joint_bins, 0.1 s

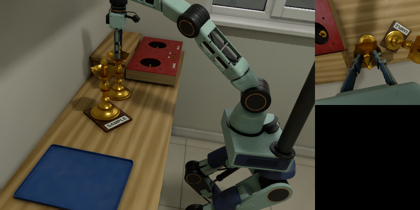R joints 11 46 -31 45 22 93 147, 599 -250 227, 0 0 -100, 0 100 0, 40. Torso joints 230. Base. Camera 390 887 739, 0 -82 -57, -99 -6 9

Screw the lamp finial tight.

130 128 132 128 125 128 105 74 128 128 128 128
